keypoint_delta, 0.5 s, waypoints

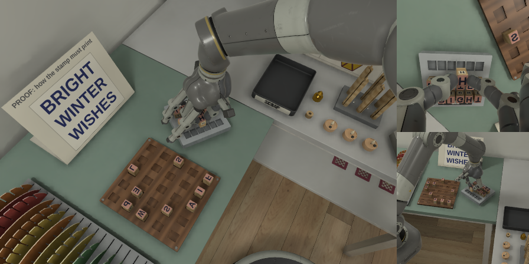R 40 666 423, -6 100 -2, -90 -7 -43, 12, tips 0 -20 175, 30 103 173, 0 16 177, -30 94 176. Camera 749, 4 87 49, 100 -5 0

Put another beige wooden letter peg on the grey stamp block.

R500504500488499494510500505t500509497i500505497m500486494r500500500
